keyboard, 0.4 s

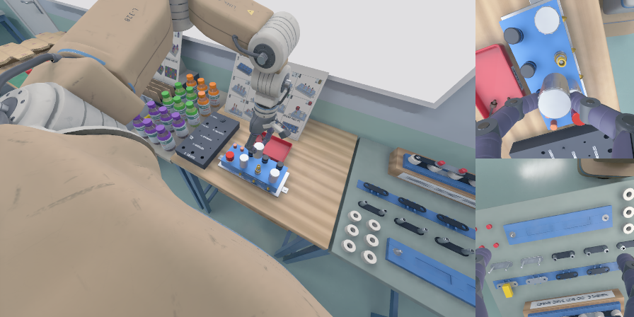R 613 304 -61, 0 100 0, -72 0 70, 126, tips 0 -74 146, 0 74 147. L 69 435 350, 0 100 1, -74 0 -67, 25, tips 0 21 145, 0 -20 146. Base. Head 44 55. Camera 579, 0 82 57, 100 0 0

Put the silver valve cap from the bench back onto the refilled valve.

L> d5 f21 s21 x15
